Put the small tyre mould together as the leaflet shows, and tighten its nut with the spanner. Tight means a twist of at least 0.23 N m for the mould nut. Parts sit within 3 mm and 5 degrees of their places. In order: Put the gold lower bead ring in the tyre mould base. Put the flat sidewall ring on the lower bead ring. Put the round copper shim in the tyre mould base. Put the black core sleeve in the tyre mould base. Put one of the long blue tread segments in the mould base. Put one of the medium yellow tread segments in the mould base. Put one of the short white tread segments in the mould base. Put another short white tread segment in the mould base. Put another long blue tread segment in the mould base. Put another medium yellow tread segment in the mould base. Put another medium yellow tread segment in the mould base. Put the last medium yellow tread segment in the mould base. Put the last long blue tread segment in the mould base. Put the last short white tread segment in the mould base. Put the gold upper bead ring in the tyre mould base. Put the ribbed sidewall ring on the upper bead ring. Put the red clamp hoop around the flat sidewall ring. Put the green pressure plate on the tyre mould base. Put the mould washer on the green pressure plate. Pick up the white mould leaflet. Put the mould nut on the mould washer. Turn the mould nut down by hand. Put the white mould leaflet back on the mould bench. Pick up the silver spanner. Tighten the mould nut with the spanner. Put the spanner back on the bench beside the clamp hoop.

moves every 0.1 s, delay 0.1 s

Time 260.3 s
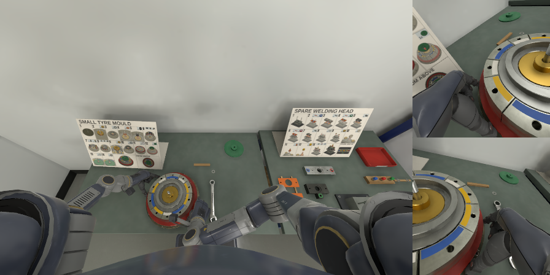C556 R484692276469594512545504589070t515489623i515604624m506545571r490541564l478539556e557623271 L425692305529594481456496410071t515512623i515396624m506457572r490459562l478460557e385596231 E500556

R506475503499498498500r500500502l500500502 L495468509502498504500r500500502
R506476511499498496500t499500500r500500501e504492516 L494469513503495506500t499499500r500500502
R507478516499497494500l501500502 L493471515504492508500r500500502l500500501
R507479518498496493500 L492471516505491510500i500501500e479452525
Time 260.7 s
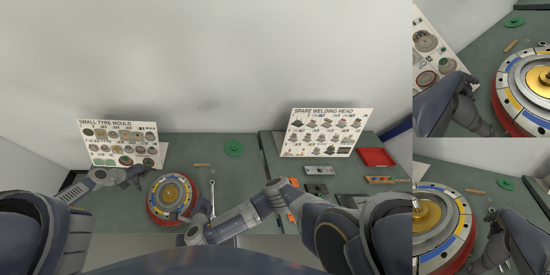C556 R486683278471595510543504590073t515487623i515606624m506544574r490540566l478539558e559620277 L423680309524596485460496409073t515513623i515394623m506456574r490459564l478460558e379587233 E500556

R507480518498496494500 L494472515505492509500r500501501e484454528
R507482517498496495500 L497475513504494506500l501501501e494478510
R507483516499497495500 L497478512503494506500e501503488
R507483515499497495500 L495478511503494507500
